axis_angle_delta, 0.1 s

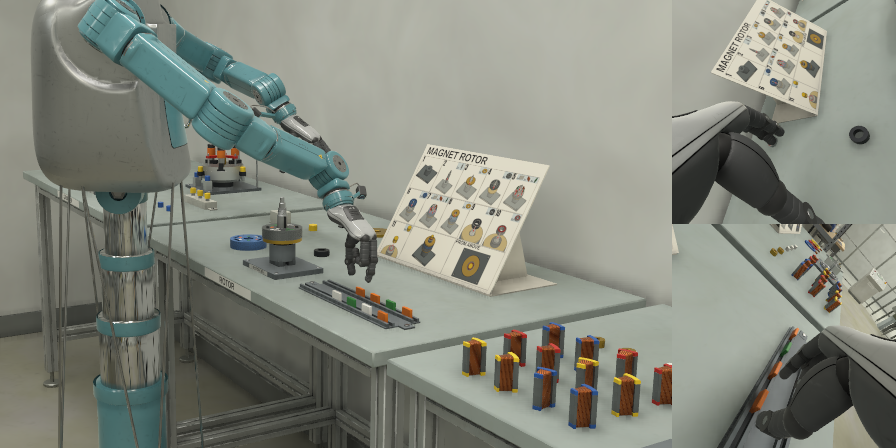R 525 -274 58, 1 0 -100, 50 -87 1, 30, tips 15 16 124, 15 77 126, 6 44 74. L 409 230 193, 0 0 -100, -94 34 0, 96, tips 15 12 123, 22 -105 124, 4 -106 126. Base. Camera 430 -2204 551, 2 98 -20, 100 -2 1

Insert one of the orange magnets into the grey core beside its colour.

right position: 0.0 0.0 0.0; rotation: 0.57 0.81 0.10 0.2; gripper: 3.0; thumb: 0.0 0.0 0.0; index: 0.0 0.0 0.0; middle: 0.0 0.0 -0.1
left position: 0.0 0.0 0.0; rotation: 0.69 -0.19 0.70 0.2; thumb: 0.0 0.0 0.0; index: 0.0 0.0 0.0; middle: 0.0 0.1 0.0
base: 0.0 0.0 0.0
